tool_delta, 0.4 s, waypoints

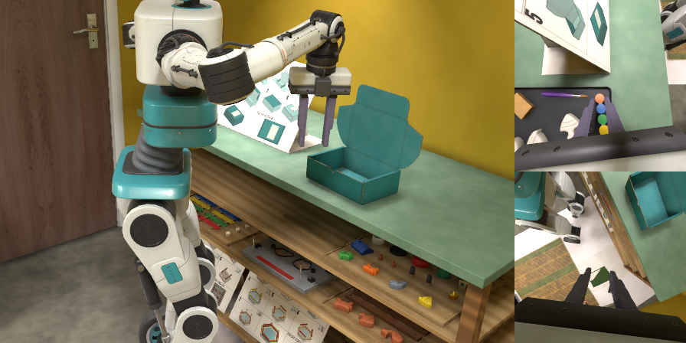R 145 462 1250, -1 100 9, 100 0 10, 43. L -185 691 2197, 26 94 -22, -65 0 -76, 21. Base. Camera 722, 2 40 92, 100 -4 0

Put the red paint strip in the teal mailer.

R500500500499500501500 L504500489499500500494 B500500500
